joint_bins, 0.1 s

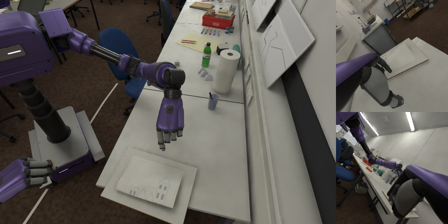R joints 71 24 -64 72 139 -59 -79, 791 54 134, -10 69 -72, -10 71 69, 0, tips 37 77 141, 30 82 217, 11 76 130, -17 70 116, -39 68 105. L joints 60 44 -19 71 69 -89 -37, 891 617 105, -2 4 -100, -75 66 4, 81, tips 26 -9 218, 26 -156 219, 11 -77 130, -17 -71 116, -37 -68 104. Torso joints 320. Camera 1433 297 977, -58 36 -73, 53 85 0

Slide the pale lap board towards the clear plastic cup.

128 128 128 128 128 128 128 0 128 128 128 128 128 128 128 128 128 128 128 128 128 128 128 129 125 127 133 120 132 147 123 128 128 128 128 128 128 128 128 128 128 128 128 128 128 128 128
